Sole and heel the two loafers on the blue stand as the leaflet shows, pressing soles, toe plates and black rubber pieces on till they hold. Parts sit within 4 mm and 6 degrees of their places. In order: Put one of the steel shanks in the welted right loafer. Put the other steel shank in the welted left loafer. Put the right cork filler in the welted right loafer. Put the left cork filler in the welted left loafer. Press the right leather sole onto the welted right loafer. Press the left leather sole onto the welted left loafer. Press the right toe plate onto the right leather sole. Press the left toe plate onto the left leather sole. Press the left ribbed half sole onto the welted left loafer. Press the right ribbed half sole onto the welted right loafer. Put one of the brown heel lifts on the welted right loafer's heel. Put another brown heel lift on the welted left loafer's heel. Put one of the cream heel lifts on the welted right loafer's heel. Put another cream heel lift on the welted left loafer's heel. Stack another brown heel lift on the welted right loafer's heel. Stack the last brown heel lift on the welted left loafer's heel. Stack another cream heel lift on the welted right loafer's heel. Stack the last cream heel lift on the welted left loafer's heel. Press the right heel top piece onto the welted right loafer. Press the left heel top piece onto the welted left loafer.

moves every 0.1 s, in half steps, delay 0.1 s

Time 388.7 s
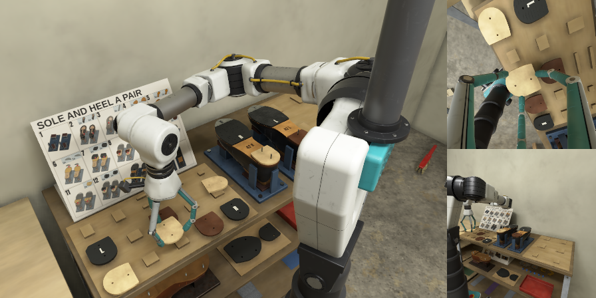C539 R472686400499600500530500595069t500460699i536521699m464522699e515619478

R602444582
R605452583
R606458584m522485495
R605464586502498499500
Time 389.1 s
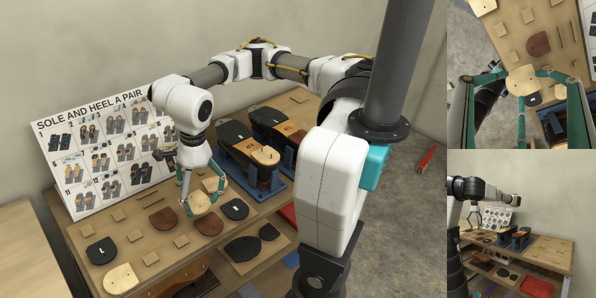C539 R491675417499600500530500595069t500460699i536521699m464521699e537612496

R605466586
R606466584
R606466584
R606466584
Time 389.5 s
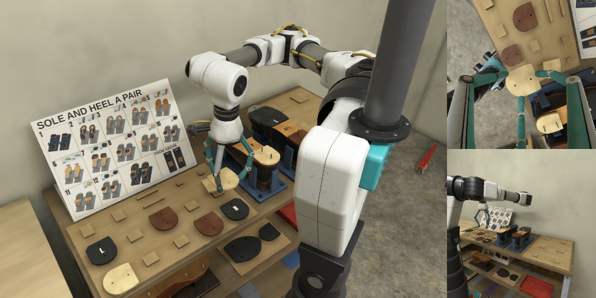C539 R510669432498600500529500596069t500460699i535521699m464521699e563607506

R605466586
R606466584
R608470586
R608474586
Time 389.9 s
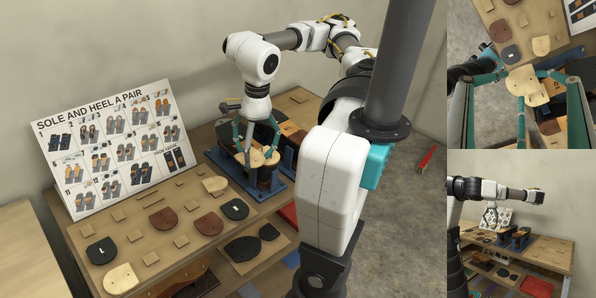C539 R526664446498600500529500596069t500460699i535521699m464521699e589602507

R608480586
R608486586
R604498584e686450387
R600508579503500498500
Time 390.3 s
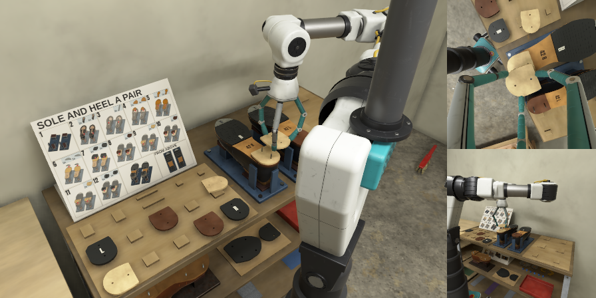C539 R547661463499600500529500596069t500460699i535521699m464521699e634591491

R589514572
R578518561
R559520546
R543522532
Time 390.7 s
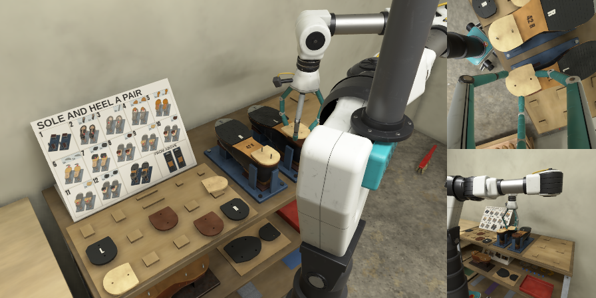C539 R561663475499600501529499596069t500460699i535521699m464521699e650587478

R525516519
hold
hold
Ri478485495
